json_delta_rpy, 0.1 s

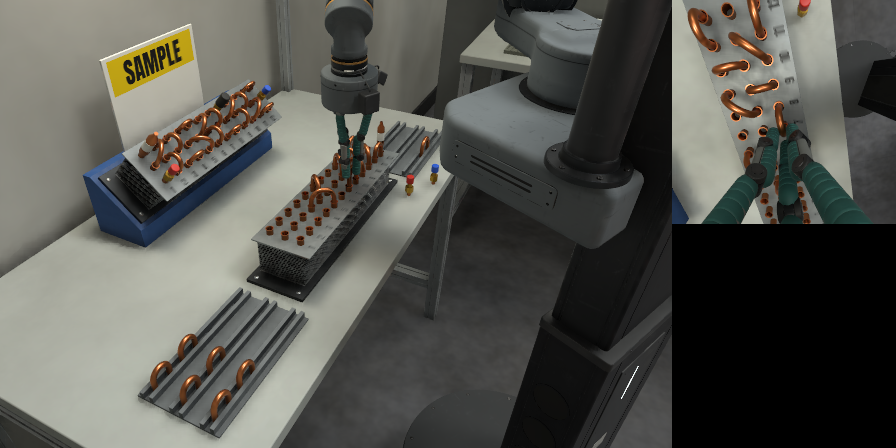R 409 118 142, 0 -2 -100, -58 -82 1, 12. Base. Camera -292 692 678, 64 -49 -60, -61 -79 0

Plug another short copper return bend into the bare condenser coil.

{"arm": {"position": {"x": -0.6, "y": -0.5, "z": -2.1}, "grip": 0.00}}
